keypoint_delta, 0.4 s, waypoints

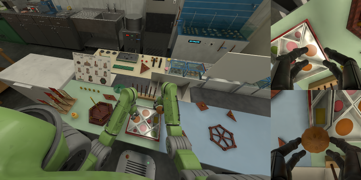R 207 712 361, 1 100 0, -97 1 23, 67, tips 19 -42 147, 18 41 147, -18 34 146, -18 -35 146. L -35 675 290, 0 100 0, -73 0 68, 38, tips 18 27 147, 18 -27 147, -18 -27 146, -18 26 146. Base. Camera 1657, 0 79 61, 100 0 0

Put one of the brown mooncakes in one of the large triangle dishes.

R432500501481501501511499495t500503500i500495500m500500500r500500500 L465490505489500492511500508t500500500i500500500m500500500r500500500 B500500500
